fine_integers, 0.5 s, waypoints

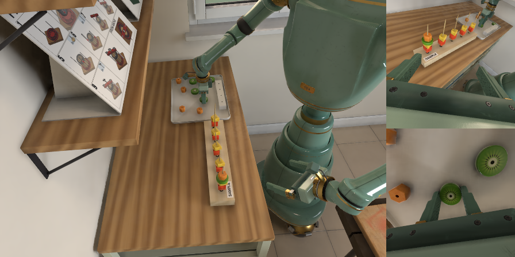R 274 -465 779, 0 0 -100, -61 -79 0, 40. L 486 162 972, 5 -89 -45, -100 -5 0, 110. Camera 986 400 1719, -41 -56 -72, -77 64 -6
27433,-46455,77903,29705,-10139,-3,4047,48636,16181,97209,15946,-15130,9787,11000

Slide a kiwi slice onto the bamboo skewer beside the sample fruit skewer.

29104,-44036,83763,29713,-10270,-23,3627,48632,16176,97125,15940,-15131,9785,11000
